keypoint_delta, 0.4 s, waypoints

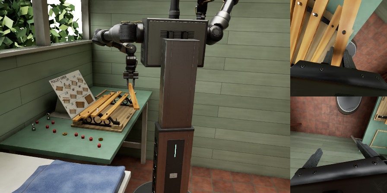R 418 77 1875, 0 100 1, -99 0 -16, 110. L -95 471 1750, 0 100 1, 99 0 14, 31. Base. Camera 642, 1 30 96, 100 -3 0

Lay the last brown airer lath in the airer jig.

R499502507500501499501501499 L499501505470501494532501503 B498500502
